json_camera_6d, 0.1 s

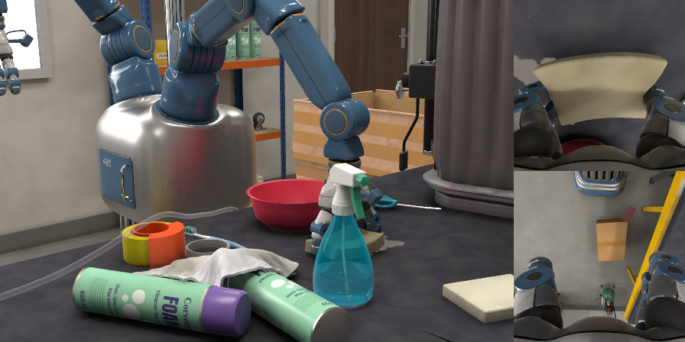R -570 -192 1468, 2 97 22, 62 16 -77, 115, tips 0 -72 116, 15 70 117, -15 70 117. L 162 120 1245, 2 97 22, -78 15 -60, 111, tips 0 66 116, 15 -67 117, -15 -67 117. Camera 429, -2 -97 -22
{"right": {"position": [-0.570, -0.192, 1.468], "rotation": [0.785, -0.156, 0.599, 0.618, 0.162, -0.769], "gripper": 0.115, "thumb": [0.000, -0.072, 0.116], "index": [0.015, 0.070, 0.117], "middle": [-0.015, 0.070, 0.117]}, "left": {"position": [0.162, 0.120, 1.245], "rotation": [0.620, 0.162, -0.768, -0.784, 0.154, -0.601], "gripper": 0.111, "thumb": [0.000, 0.066, 0.116], "index": [0.015, -0.067, 0.117], "middle": [-0.015, -0.067, 0.117]}}

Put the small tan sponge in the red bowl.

{"right": {"position": [-0.570, -0.192, 1.468], "rotation": [0.785, -0.156, 0.599, 0.619, 0.162, -0.769], "gripper": 0.115, "thumb": [0.000, -0.072, 0.116], "index": [0.015, 0.070, 0.117], "middle": [-0.015, 0.070, 0.117]}, "left": {"position": [0.152, 0.114, 1.274], "rotation": [0.620, 0.165, -0.767, -0.784, 0.152, -0.601], "gripper": 0.096, "thumb": [0.000, 0.063, 0.117], "index": [0.015, -0.065, 0.118], "middle": [-0.015, -0.064, 0.118]}}
